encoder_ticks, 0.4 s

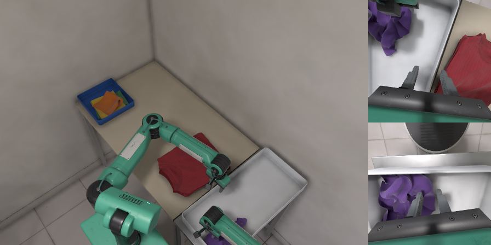R joints 79 31 -99 125 -107 83 -92, 401 -75 54, 0 0 -100, -14 99 0, 32. L joints 91 25 -89 103 -88 91 83, 540 43 190, 0 0 -100, -9 100 0, 50. Torso joints 643. Base. Camera -3 -365 1543, 39 47 -79, 77 -64 0
2947,2406,917,3475,834,2996,996,32,3088,2335,1034,3224,1042,3082,2997,50,643,0,0,2048

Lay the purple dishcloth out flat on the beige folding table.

2940,2404,911,3473,824,2992,998,32,3088,2335,1034,3224,1042,3082,2997,50,643,0,0,2048
